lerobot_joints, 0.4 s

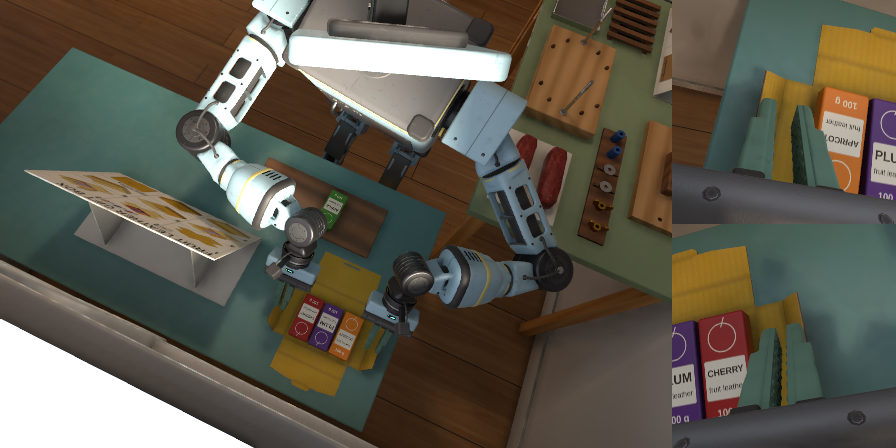R joints 106 5 -87 92 -143 82 80, 578 81 69, 63 13 -76, 16 -99 -3, 6. L joints 75 60 -51 126 -145 82 66, 543 309 71, 65 9 -76, 16 -99 2, 13. Torso joints 354. Base. Camera 729 221 1069, -36 -13 -93, -54 84 9
{"right_j1.pos": 106.4, "right_j2.pos": 4.9, "right_j3.pos": -87.0, "right_j4.pos": 91.9, "right_j5.pos": -143.5, "right_j6.pos": 82.1, "right_j7.pos": 79.8, "right_grip.pos": 6, "left_j1.pos": 74.9, "left_j2.pos": 59.8, "left_j3.pos": -50.8, "left_j4.pos": 125.8, "left_j5.pos": -145.4, "left_j6.pos": 82.0, "left_j7.pos": 65.6, "left_grip.pos": 12, "t1.pos": 354.0, "forward.pos": 0.0, "left.pos": 0.0, "turn_left.pos": 0.0}

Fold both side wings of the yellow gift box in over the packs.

{"right_j1.pos": 101.1, "right_j2.pos": 14.0, "right_j3.pos": -81.4, "right_j4.pos": 100.1, "right_j5.pos": -146.3, "right_j6.pos": 71.9, "right_j7.pos": 85.4, "right_grip.pos": 58, "left_j1.pos": 72.8, "left_j2.pos": 64.1, "left_j3.pos": -45.1, "left_j4.pos": 117.8, "left_j5.pos": -131.4, "left_j6.pos": 63.7, "left_j7.pos": 64.1, "left_grip.pos": 66, "t1.pos": 353.4, "forward.pos": -0.1, "left.pos": -0.1, "turn_left.pos": 0.0}
